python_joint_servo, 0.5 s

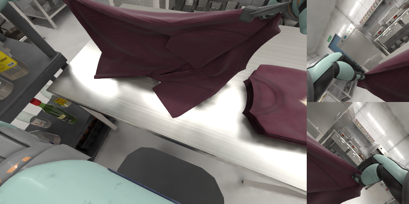R joints 91 51 -50 122 78 -121 117, 558 -84 260, 44 0 -90, 90 0 44, 0, tips 13 37 102, 17 49 105, 5 48 105. L joints 2 92 28 108 70 -63 65, 546 516 261, 47 16 -87, -82 -27 -50, 0, tips 12 -33 106, 18 -43 106, 3 -39 106. Torso joints 179. Base. Head 22 52. Camera 170 30 454, 39 23 -89, 37 -93 -8
right.servo_j([1.587, 0.899, -0.872, 2.128, 1.364, -2.119, 2.048])
right.gripper.move(0.000)
right.move_thumb(0.013, 0.037, 0.102)
right.move_index(0.017, 0.049, 0.105)
right.move_middle(0.005, 0.048, 0.105)
left.servo_j([0.038, 1.610, 0.480, 1.880, 1.216, -1.105, 1.128])
left.gripper.move(0.000)
left.move_thumb(0.012, -0.033, 0.106)
left.move_index(0.018, -0.043, 0.106)
left.move_middle(0.003, -0.039, 0.106)
torso.move(0.179)
base.move(0.000, 0.000, 0.000)
head.move(0.384, 0.909)

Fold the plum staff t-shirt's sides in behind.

right.servo_j([1.586, 0.898, -0.872, 2.126, 1.362, -2.118, 2.046])
right.move_thumb(0.017, 0.063, 0.086)
right.move_index(0.017, 0.027, 0.094)
right.move_middle(0.004, 0.037, 0.099)
left.servo_j([0.039, 1.611, 0.477, 1.879, 1.215, -1.103, 1.127])
left.move_thumb(0.018, -0.072, 0.083)
left.move_index(0.015, -0.017, 0.091)
left.move_middle(0.005, -0.026, 0.097)
base.move(-0.136, -0.001, 0.002)
